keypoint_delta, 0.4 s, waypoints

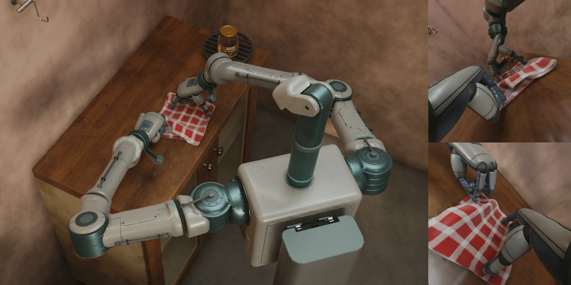R -59 1445 1256, 4 100 -1, -97 4 25, 65, tips 15 -10 122, 16 103 118, 7 36 87, -9 31 78, -18 32 70. L -139 1447 1179, 21 84 50, -32 55 -77, 0, tips 21 -45 80, 20 -40 114, 6 -37 88, -9 -31 78, -20 -32 71. Camera 2358, 1 79 61, 100 -1 0

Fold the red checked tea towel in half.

R501504501494501500502500498t501501501i499497501m500500500r500500499l501500500 L502496502t499500500i498493503m500501499r500499500l500500500
